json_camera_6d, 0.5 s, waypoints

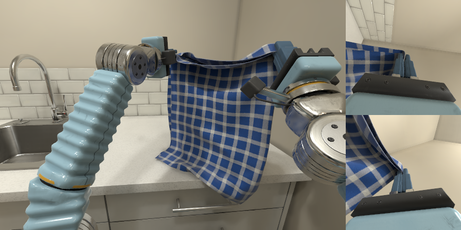R 229 -138 312, 12 -82 56, -9 -57 -81, 3. L -3 -187 462, 40 -41 82, -7 -90 -42, 6. Camera 1201, 0 -96 -29
{"right": {"position": [0.229, -0.138, 0.312], "rotation": [-0.988, -0.051, 0.145, -0.090, -0.574, -0.814], "gripper": 0.003}, "left": {"position": [-0.003, -0.187, 0.462], "rotation": [-0.914, -0.114, 0.389, -0.065, -0.905, -0.420], "gripper": 0.006}}

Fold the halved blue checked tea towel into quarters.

{"right": {"position": [0.252, -0.104, 0.358], "rotation": [-0.985, -0.054, 0.163, -0.092, -0.640, -0.763], "gripper": 0.002}, "left": {"position": [0.022, -0.154, 0.511], "rotation": [-0.888, -0.132, 0.441, -0.016, -0.948, -0.317], "gripper": 0.003}}
